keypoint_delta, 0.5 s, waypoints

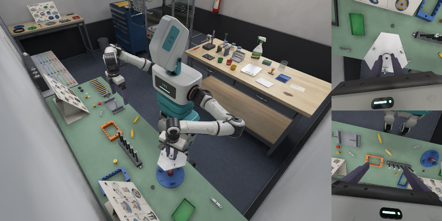R -285 700 812, 0 100 0, 68 0 -73, 128. L 33 859 497, 0 100 0, -88 0 48, 31. Base. Camera 1935, 0 71 70, 100 0 0

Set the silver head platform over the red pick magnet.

R500500500 L498614501526499485471499512 B500500500
